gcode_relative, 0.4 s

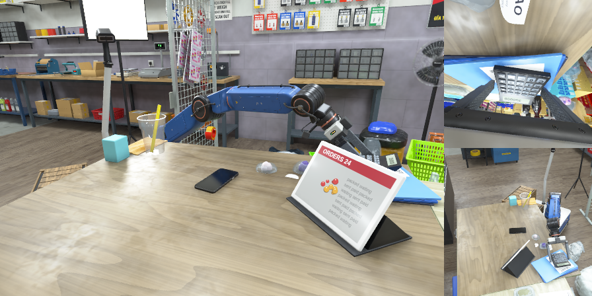R 766 -1119 37, 50 -55 -67, 74 67 0, 128. Camera 18 -1707 387, 36 87 -33, 92 -39 -2

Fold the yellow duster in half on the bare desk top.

G91 G1 X-25.2 Y26.1 Z44.3 A0.2 B0.0 C0.0 S128.0
